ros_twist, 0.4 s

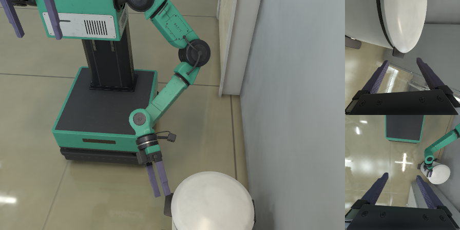R 390 12 829, 0 0 -100, 0 100 0, 80. L 528 299 384, 79 35 -50, 36 38 85, 80. Camera 981 367 1221, -68 -5 -74, -8 100 0

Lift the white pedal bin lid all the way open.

right_twist: {linear: {x: 0.000, y: 0.000, z: 0.000}, angular: {x: 0.00, y: 0.00, z: 0.00}}
right_gripper: {position: 0.080}
left_twist: {linear: {x: 0.062, y: 0.061, z: -0.027}, angular: {x: 0.00, y: 0.00, z: 0.00}}
left_gripper: {position: 0.080}
